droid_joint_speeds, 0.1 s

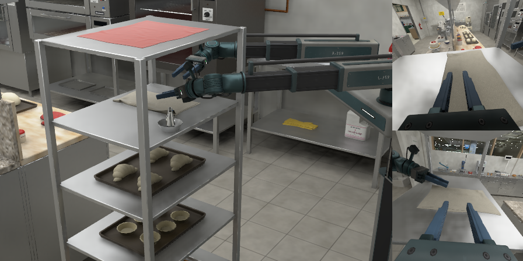R joints 14 108 108 74 -60 99, 814 -151 1389, 68 69 -25, 71 -70 -1, 43. L joints 1 147 147 64 -50 108, 903 24 1366, 66 -67 -34, -71 -70 0, 24. Torso joints 959. Camera 1069 1814 1954, -15 -91 -38, -99 16 -1

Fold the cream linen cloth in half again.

[-0.15, 0.029, 0.029, -0.24, 0.13, 0.11, 0.46, -0.05, 0.048, 0.048, -0.22, -0.01, 0.16, 0.70, 0.000]
